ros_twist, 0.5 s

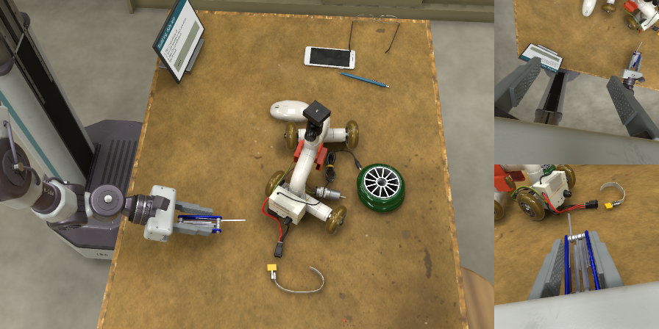R 487 -438 852, 93 4 -37, 8 -99 8, 36. L 509 -71 1290, 0 0 -100, 0 -100 0, 104. Camera 629 -891 1896, -6 50 -86, 100 8 -2

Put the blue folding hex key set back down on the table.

right_twist: {linear: {x: 0.024, y: -0.201, z: -0.048}, angular: {x: 0.14, y: -0.02, z: 0.04}}
right_gripper: {position: 0.000}
left_twist: {linear: {x: 0.000, y: 0.000, z: 0.000}, angular: {x: 0.00, y: 0.00, z: 0.00}}
left_gripper: {position: 0.104}
